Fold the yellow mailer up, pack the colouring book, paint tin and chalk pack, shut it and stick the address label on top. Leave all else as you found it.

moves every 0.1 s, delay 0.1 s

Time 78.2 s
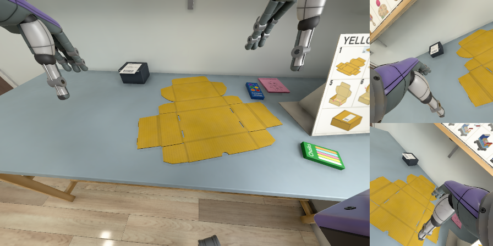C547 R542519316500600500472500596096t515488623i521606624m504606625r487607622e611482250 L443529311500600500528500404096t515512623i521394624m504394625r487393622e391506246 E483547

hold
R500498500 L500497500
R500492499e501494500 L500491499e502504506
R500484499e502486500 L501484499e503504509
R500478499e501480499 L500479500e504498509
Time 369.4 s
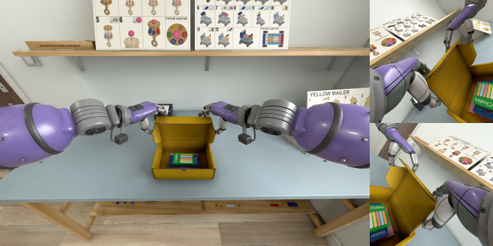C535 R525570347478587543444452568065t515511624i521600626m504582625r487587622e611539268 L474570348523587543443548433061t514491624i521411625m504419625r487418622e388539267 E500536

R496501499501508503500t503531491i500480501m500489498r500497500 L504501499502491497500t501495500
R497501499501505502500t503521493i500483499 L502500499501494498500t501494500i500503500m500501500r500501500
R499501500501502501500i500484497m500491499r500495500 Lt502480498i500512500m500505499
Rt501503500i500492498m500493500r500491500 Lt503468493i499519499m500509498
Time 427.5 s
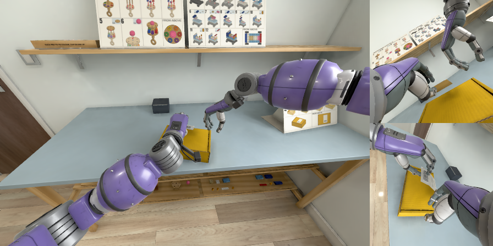C535 R532581356508599493423511562024t515527625i521565626m504565625r488567621e589518287 L500580355510571570489571430015t516463621i521436624m504431624r488431622e429589271 E500536

R502500504t499500500i500501500m500500501 Lt500496499i500504499m500504499r500506500
Ri500503501m500501501 L500500500m500504500r500504500
Rt499494502i500504501 Lt499514504i500495502m500499501r500498500
Lt499518505
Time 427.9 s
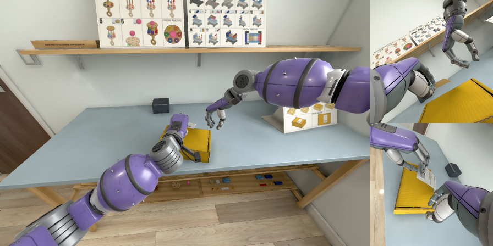C535 R534581359511599491423514563018t515531624i521563625m504564626r488565621e587518288 L500580355511571570489571430003t516457620i521442623m504437624r488438622e429589271 E500536

Lt499518505
Lt500511502
Lt500505501
Lt500501500
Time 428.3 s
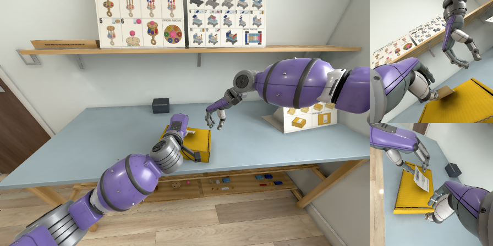C535 R534581359511599491424514563021t515529625i521564625m504565626r488565621e587518288 L500580355511571570489571430027t515477625i521436625m504435625r488435622e429589271 E500536

Lt500498500
Lt500496500
R493501501 L500502501t500496499
R484502503500499500500 L500504503t500496499
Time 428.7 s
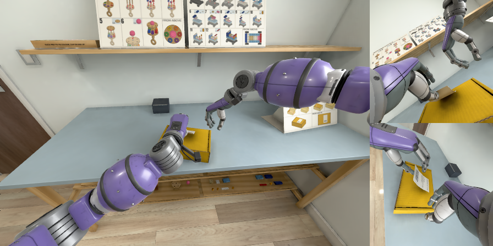C535 R534581359511599491424514563021t515529625i521564625m504565626r488565621e587518288 L500580355511571570489571430026t515477626i521436625m504435625r488434622e429589271 E500536

R478503505500498500500 L500509500t500496499
R478503505500497500500 L499514495
R478504504e483502508 L498517491t500497500
R478506503500498500500e482501508 L498516491
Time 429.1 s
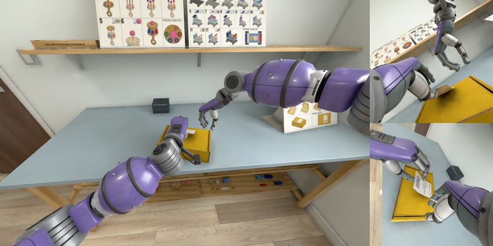C535 R525582361511599491422514561021t515529625i521564625m504565626r488565621e581520291 L500584355511571570489571430022t515472625i521436625m504435625r488434622e429590269 E500536

R478507503e484504507 L499515493
R477508503501499501500e484504508 L499516495
R478508503501499501500 L499513497
R478508503501498501500 L499511497
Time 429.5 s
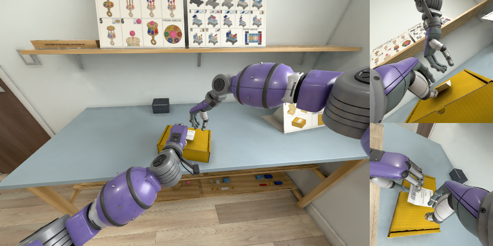C535 R516585362511599492420513559021t515529625i521564625m504565626r488565621e573521295 L499590352511571570489571430020t515470625i521436625m504435625r488434622e427593265 E500536

R482509503 L499507498t499501499
R487511502500498500500
R488513501500497500500
R489514501
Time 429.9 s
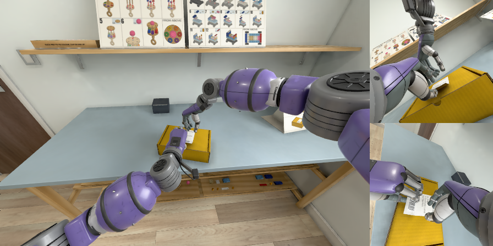C535 R508589364510599493419513557021t515529625i521564625m504565626r488565621e567524297 L499594351511571570489571430020t515470624i521436625m504435625r488434622e427594263 E500536

R492512501501499500500
R497511500500499500500 Lt499501500
R500511500 Lt499501501
R500512500
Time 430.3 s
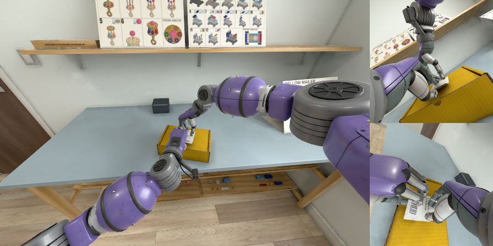C535 R504595364510599493417513555021t515529625i521564625m504565626r488565621e563528298 L499594351511571570489571430021t515471624i521436625m504435625r488434622e427594263 E500536

R501510500
R502511499
R502512499i500504501 Lt500499500
R502513499m500503501 Lt501499500
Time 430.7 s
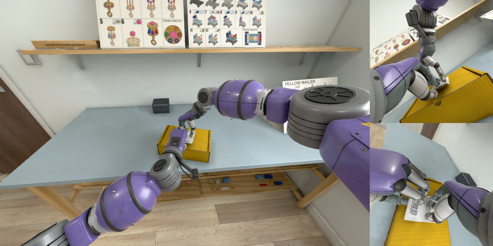C535 R504597365509599494417511555018t515529625i521562624m504563624r488565621e563530299 L499593351511571570489571430022t514472625i521436625m504435625r488434622e427594263 E500536

R503514499i500506502
Rm500505502
Ri500508503
Ri500509503m500506502
R503513498499500498500m500507503
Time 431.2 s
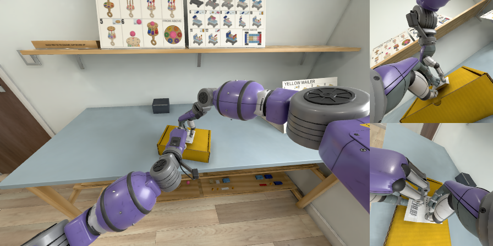C535 R504597365508599494417510555018t515529625i521561624m504562624r488565621e563531299 L499593351511571570489571430021t515471625i521436625m504435625r488434622e427594263 E500536

Ri500511504
Rm500507503
R503514499i500512503 L501501502
Ri501513502
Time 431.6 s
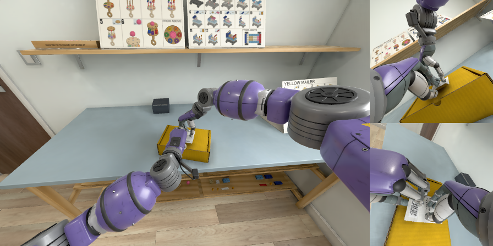C535 R504597365508600494417510555019t515529625i521561625m504564625r488565621e564530299 L499593351511571570489571430021t515471625i521436625m504435625r488434622e427594263 E500536

Ri501514502m499506502
hold
Ri501515503m499506503
hold
Ri501516503m499506503 L499501499
L498501497
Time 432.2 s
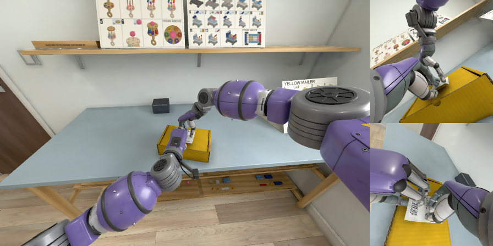C535 R504597365508599494417510555019t515529625i521561624m504564624r488565621e564530299 L499593351511571570489571430021t515471625i521436625m504435625r488434622e427594263 E500536

Ri501517504m499507504 L498501496
Ri501518504 L499501497
L499501497
Ri501519502 L499501497
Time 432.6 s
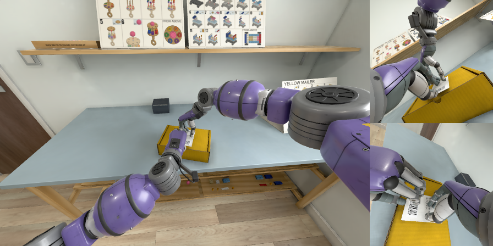C535 R504596365508599495417510555020t515529625i521562625m504565625r488565621e564530299 L498593349511571570489571430021t515471625i521436625m504435625r488434622e426595262 E500536

hold
Ri501520502
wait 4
Ri500519503 L499502502
hold
hold
Ri501519502m500506502
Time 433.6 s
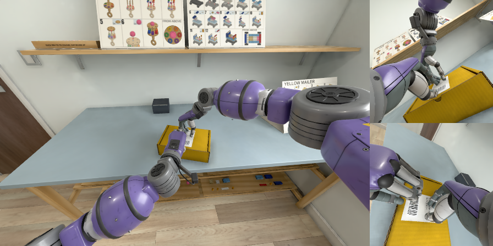C535 R504596365508600495417510555021t515529625i521564626m504565626r488565621e564530299 L498594348511571570489571430021t515471625i521436625m504435625r488434622e426595261 E500536

hold
Rm500505502 Lt500501500i500499500m500499500r500499500
R501507500e496497501 L492497494e489496498
R501495500i500519502 L481492483499501500500i500499500
R502492509500494499500 L468489484498504500500t500503500i500497500m500498500r500498500
R504494519501487502500i500496500m500497499 L459488493498506500500t500501500i500499500m500499500r500499500
